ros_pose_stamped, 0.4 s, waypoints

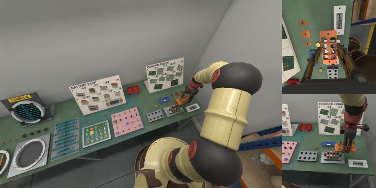R 504 -232 144, 0 0 -100, -96 -28 0, 57. Base. Camera 48 185 941, 55 -3 -83, -5 -100 0
pose: {position: {x: 0.5039, y: -0.2317, z: 0.1442}, orientation: {x: 0.799, y: -0.602, z: 0.003, w: 0.001}}
gripper: {position: 0.0569}
base: {forward: 0.0000, left: 0.0000, turn_left: 0.000}

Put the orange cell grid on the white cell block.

pose: {position: {x: 0.4692, y: -0.1627, z: 0.1420}, orientation: {x: 0.798, y: -0.602, z: 0.000, w: -0.001}}
gripper: {position: 0.0477}
base: {forward: 0.0001, left: 0.0001, turn_left: 0.000}
